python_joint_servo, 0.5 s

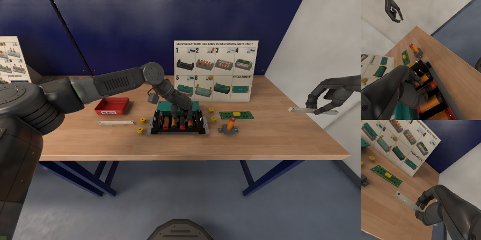R joints 147 84 -113 103 88 -76 19, 477 -453 152, 0 0 -100, 100 0 0, 7, tips 15 35 124, 24 57 125, 6 56 125, -10 43 56, -22 42 51. L joints 107 24 -95 80 120 -59 -40, 536 -9 42, 0 0 -100, 0 100 0, 12, tips 15 -28 124, 15 -67 126, 6 -44 74, -10 -40 66, -22 -39 60. Torso joints 180. Base. Head 0 36. Camera 165 -2 413, 70 0 -71, 0 -100 0
right.servo_j([2.559, 1.461, -1.979, 1.804, 1.535, -1.334, 0.338])
right.gripper.move(0.007)
right.move_thumb(0.015, 0.035, 0.124)
right.move_index(0.024, 0.057, 0.125)
right.move_middle(0.006, 0.056, 0.125)
right.move_ring(-0.010, 0.043, 0.056)
right.move_little(-0.022, 0.042, 0.051)
left.servo_j([1.876, 0.417, -1.662, 1.405, 2.093, -1.031, -0.699])
left.gripper.move(0.012)
left.move_thumb(0.015, -0.028, 0.124)
left.move_index(0.015, -0.067, 0.126)
left.move_middle(0.006, -0.044, 0.074)
left.move_ring(-0.010, -0.040, 0.066)
left.move_little(-0.022, -0.039, 0.060)
torso.move(0.180)
base.move(0.000, 0.000, 0.000)
head.move(0.002, 0.621)

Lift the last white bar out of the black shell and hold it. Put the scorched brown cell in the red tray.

right.servo_j([2.559, 1.460, -1.979, 1.803, 1.535, -1.334, 0.338])
right.gripper.move(0.000)
right.move_thumb(0.015, 0.053, 0.118)
right.move_index(0.022, 0.049, 0.121)
right.move_middle(0.005, 0.046, 0.120)
right.move_ring(-0.010, 0.043, 0.055)
right.move_little(-0.021, 0.041, 0.051)
left.servo_j([1.847, 0.415, -1.667, 1.406, 2.072, -1.009, -0.704])
left.gripper.move(0.013)
left.move_thumb(0.014, -0.027, 0.125)
left.move_little(-0.021, -0.039, 0.059)
